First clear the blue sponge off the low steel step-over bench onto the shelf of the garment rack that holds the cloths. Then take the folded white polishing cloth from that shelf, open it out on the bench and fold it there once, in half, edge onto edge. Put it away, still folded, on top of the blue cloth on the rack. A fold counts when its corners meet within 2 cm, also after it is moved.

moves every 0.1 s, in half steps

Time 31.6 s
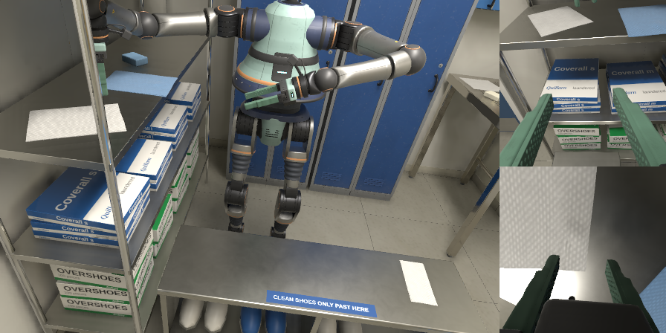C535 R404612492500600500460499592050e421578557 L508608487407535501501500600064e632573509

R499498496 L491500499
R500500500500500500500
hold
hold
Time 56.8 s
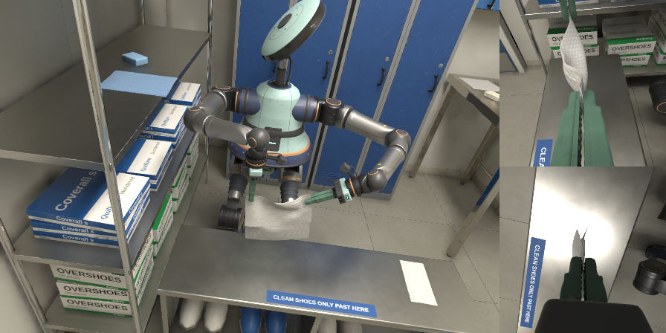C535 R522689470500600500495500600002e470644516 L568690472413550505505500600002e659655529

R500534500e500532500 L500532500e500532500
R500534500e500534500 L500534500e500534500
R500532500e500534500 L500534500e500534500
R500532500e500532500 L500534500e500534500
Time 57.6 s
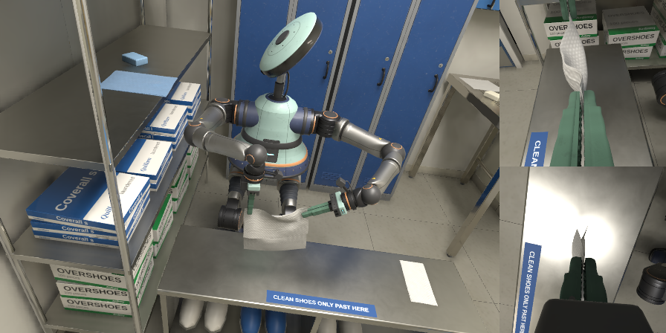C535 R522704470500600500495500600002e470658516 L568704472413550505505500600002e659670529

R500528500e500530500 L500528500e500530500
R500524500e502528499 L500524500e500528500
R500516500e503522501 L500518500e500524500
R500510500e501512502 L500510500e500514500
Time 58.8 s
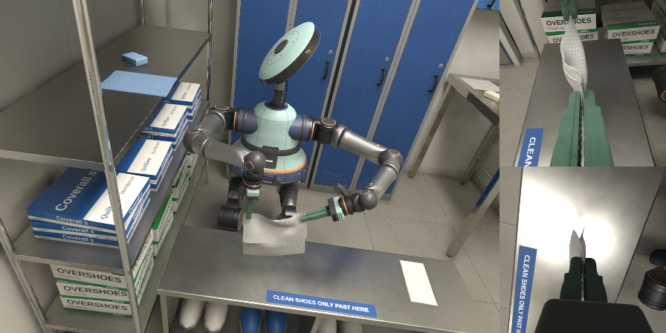C535 R522711472500600500496500600002e468666517 L568711474413550505505500600002e661677530

R493522576500506500500 L492522566501502497500
R490526594500508500500 L491528581499504498500
R490528601502510499500 L490530584499504498500
R491530602502510499500 L491528585501502497500
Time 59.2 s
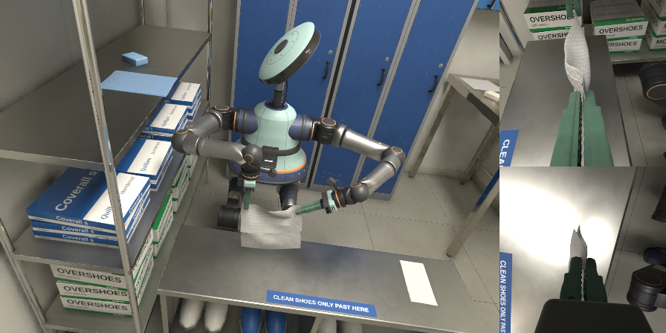C535 R520716491500600499502501600002e456669521 L566716490414551506507500600002e666678539

R491532602502508499500 L492530587501502497500
R491536596503508501500 L489536582499502498500
R491544585503508501500 L490546573499502498500
R490564568 L489564558501502497500
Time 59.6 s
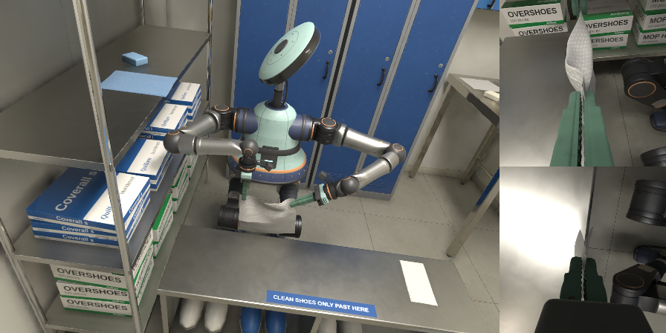C535 R518724512500600500508500600002e448674525 L564724508415553507508500600002e671679547

R489582547 L489584543e495514493
R491594532502500499500 L490596530
R493600520e490548513 L492600518
R495600504e497546510 L494602502
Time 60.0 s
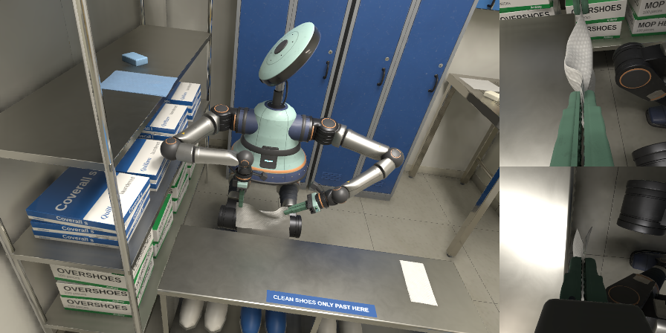C535 R516745519500600500509500600002e445684528 L561745515416553508509499600002e669684545

R497594486e500542506 L498596484
R495580461 L497582460499500498500
R495564438 L497564437499500496500
R494546421 L494544421500500494500
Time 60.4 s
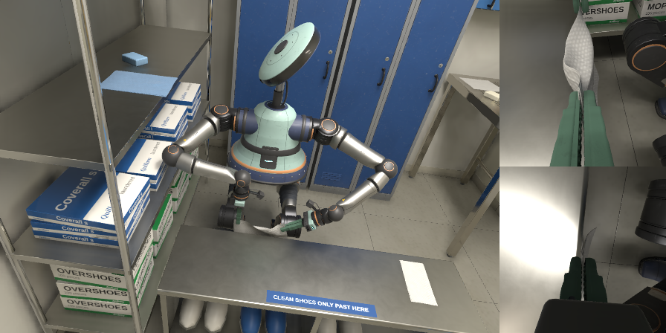C535 R515763512500600500509500600002e446692528 L561763507416554508509500600002e663694537

R492534409 L492532409500500494500
R491522407 L491522407498500494500
R492516409 L493516410
R492512409 L494512410499498496500
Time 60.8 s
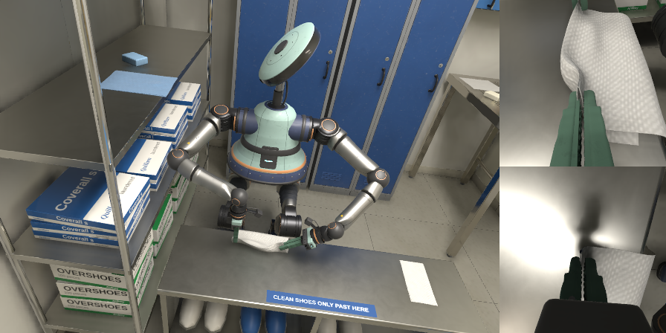C535 R513768491500600501509499600002e452694525 L559768487418557508509500600002e652699527

R491510413 L494510414500498496500
R492508419496500500500 L494508419498498494500e445504459
R493508428 L495510427496500495500e448500467
R494508436494500500500 L497508437494500496500
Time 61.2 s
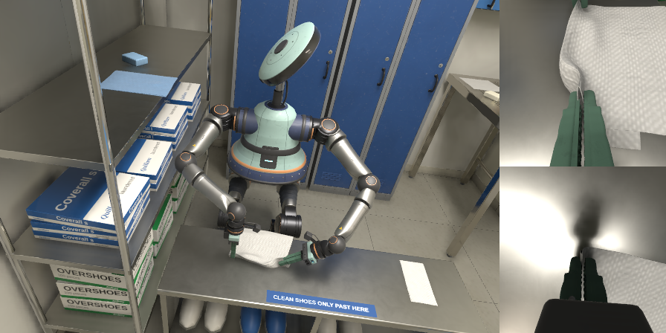C535 R511770474500600500509500600002e460694522 L557770470420559507509501600002e640701519

R494508442494500500500 L495508444494500496500
R495506448494500500500 L496506448494498496500
R495506455494500502500 L497508454
R496504467 L498506467497500497500
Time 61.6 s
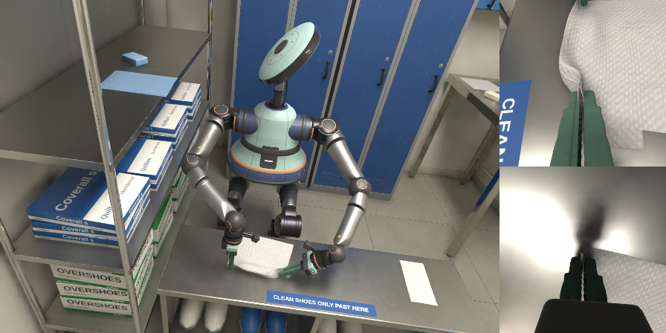C535 R510772462500600496508504600002e467695519 L556771458421561505509504600002e630703514

R499502481 L499506481
hold
R499500498
R499500498498500501500
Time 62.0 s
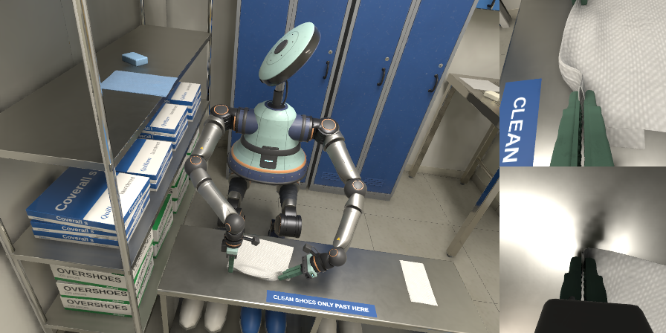C535 R510772460499600496508504600002e469695519 L556772456421562504509505599002e627703513

hold
hold
R498500494500500500511 L500502494500498500511
R497500488500500500524 L499502487500498500524
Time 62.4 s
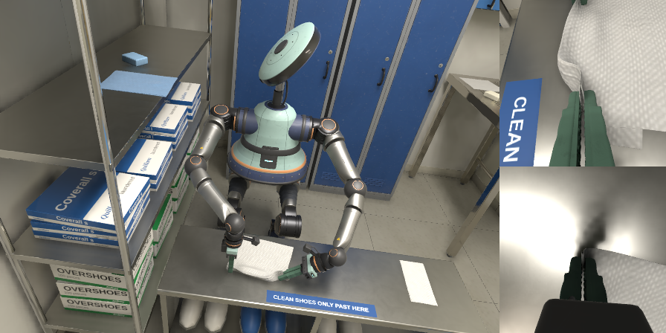C535 R510772459499600495508505600006e469695519 L556772455421562504509505600007e627703513

R499500486 L497500488500500500500
R500500485500500500524 L499498487500500500523
R500500485 L500500483
R499500487 L497500486
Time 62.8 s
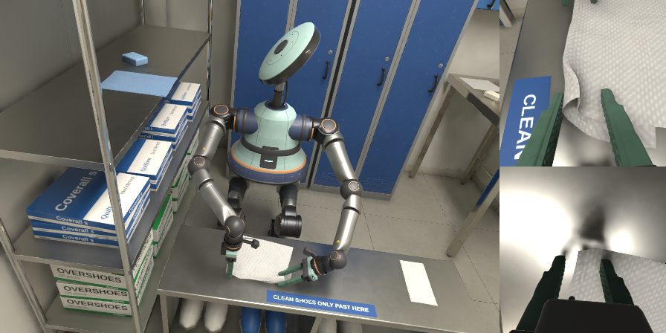C535 R510772456499600495508505600039e473695518 L556772452421562504508505600039e622704512

R499500492 L497500493
R499496498 L501496497
R500482506 L502478506
R501464514 L502458516499500498500
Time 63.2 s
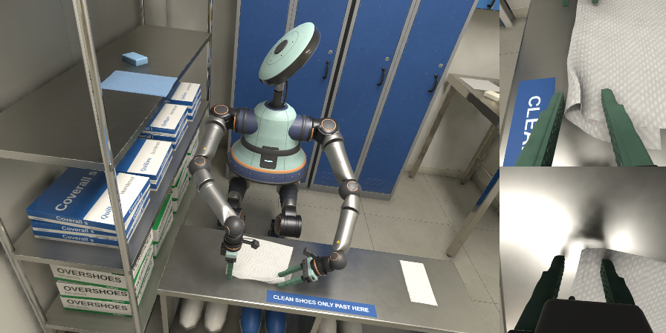C535 R510770456499600495508505600039e472694518 L556770452421562504508505600039e623703511

R500450528500500500503 L505446535499500492503
R501446540502500499506 L507444551499500487506
R501450558 L511452565501500480500
R500466577504500499505 L511470577502500471504e552420512
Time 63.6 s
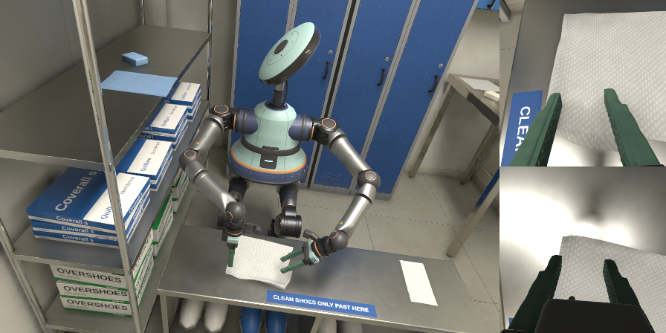C535 R510759464499600495508505600045e462689519 L557759462428569503508505600045e639691514

R499476589 L513482583501500465500e533416506
R500480592504500500504 L514484585501500463504e519416503
R499482591506500500500 L513482583501500465500e503420501
R499482591506500500500 L514480585501500465503e491420499
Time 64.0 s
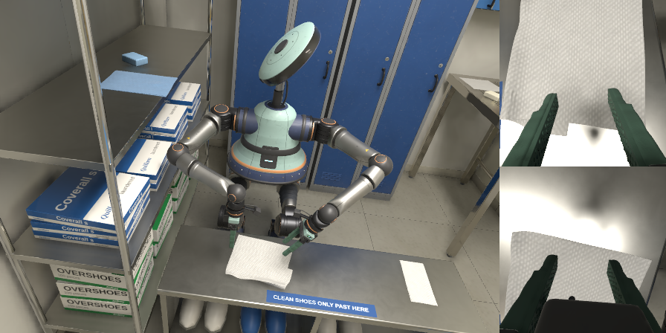C535 R510754484500600497508503600054e450686525 L561754480449586502509503600053e644672516

R499484578 L514484574503500469500e485428500
R499488558504500500500 L511488556503498475500e484456498
R499494537 L507494534502498484500e493482498
R501496514502500499503 L501496514500500494500
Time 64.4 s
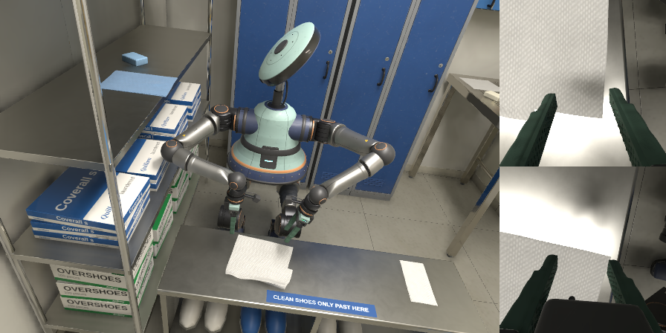C535 R509751497500600499509501600054e445685528 L563752492466594502508500600056e642661516

hold
hold
hold
hold
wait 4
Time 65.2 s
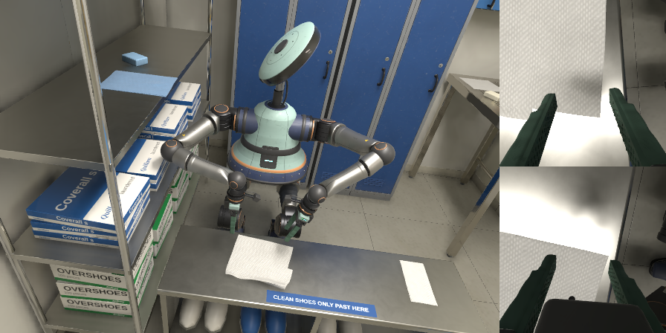C535 R510751497500600500509500600057e445685528 L563752493466594503509500600056e642661516

R508518499502504499500 L505516496500504500500
R519536499502508499500 L511534489498508501500
R532556498503510501500 L519554482498510501500
R539568500504512499500 L523566476496512500500
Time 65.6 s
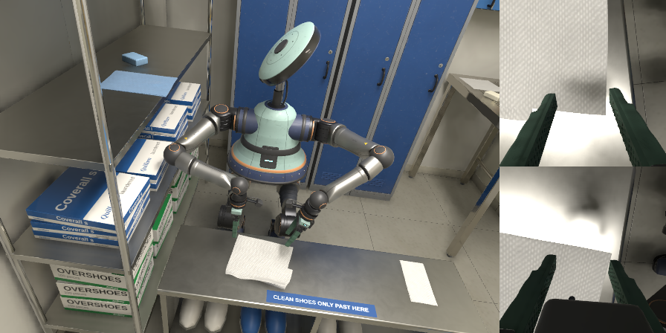C535 R514759497500600501513499599057e449689526 L565758490466594503514501599056e642666515

R530572501504512499500 L518570480496510500500
R517566500 L509564490498508501500e498554494
R508550499500502500500 L505548496e499544498
R503532501e506512500 L504530499
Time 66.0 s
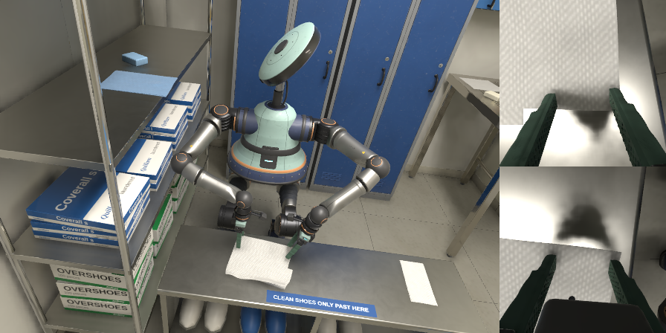C535 R518773497500600503519497598057e455697525 L568772487466594504520503598056e641676514

R500514500 L500512500
R499510503500500500500
L500502500
hold
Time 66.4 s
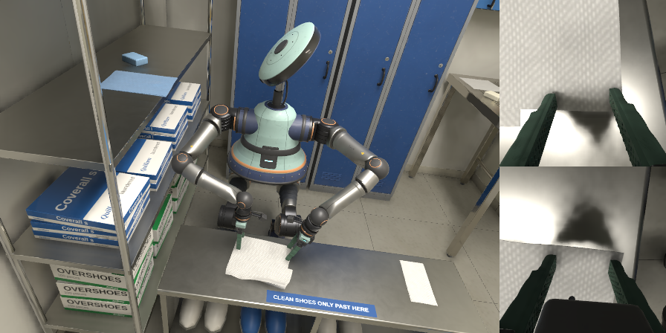C535 R518774497500600501519499598056e455697525 L568774488466594504520503598056e641677513

hold
L500506500
L500508500
hold
hold
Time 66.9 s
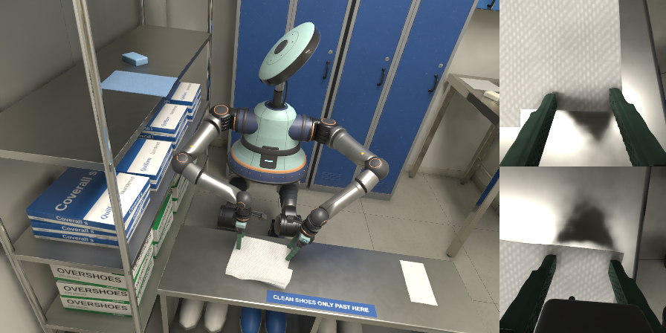C535 R518774497500600501519499598056e455697525 L568774487466594504520503598057e641677513

R499510503500500500500 L500508500504500499500
R499508503496500501500 L500508500507500497500
R500508504496500501500 L500508500507500497500
R499508503496500501500
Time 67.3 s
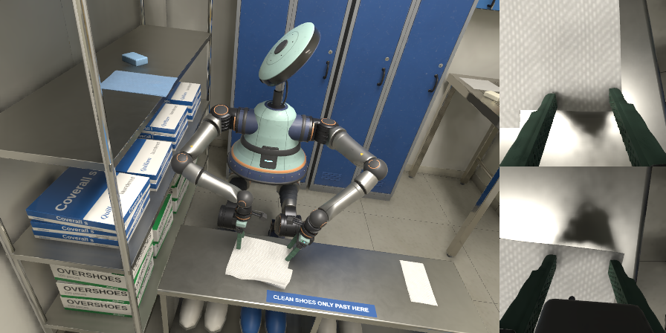C535 R519774497499600498519502598056e455697525 L568774487467594508520499598056e639678513

L501508504504498499500
hold
L501508504502500499500
hold
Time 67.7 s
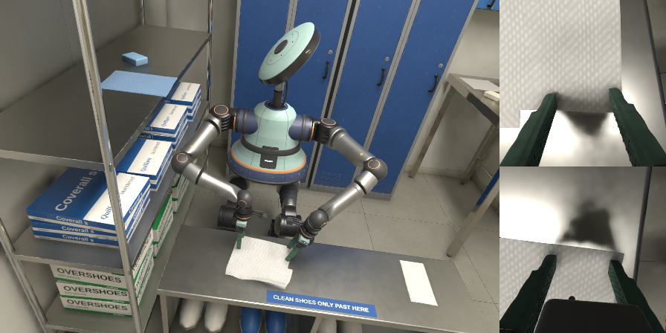C535 R519774497499600497519503598056e455697525 L568774487467594508519498598056e639678513

R499510503500500500500
R499510503502500499500 L501508504500500500500
R497510503502500499491 L501510504498500501491
R498510507502500499500 L503510507498500501500
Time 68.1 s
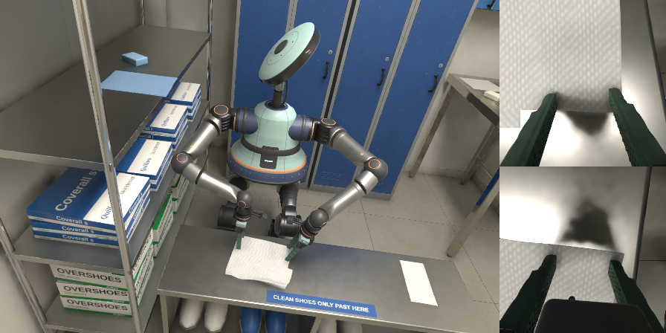C535 R519774497500600499519501598054e455697525 L568774487466594507519500598052e640678513

R500510511502500499490 L504510511499500498490
R501510513500500500490 L504510511501500497490
R501510513498500501490 L504510511502500499490
R499510513500500500490 L505510513502500499490
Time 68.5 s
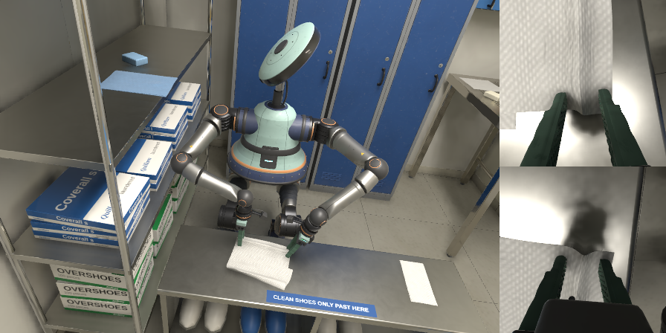C535 R519774499500600498519502598034e454697525 L568774489466594507519500598032e641677513

R499510513500500500490 L505510513502500499490
R499510513503500501492 L505510513499500498500
R499510513503500501490 L505510513497500499490
R501510513 L506510515
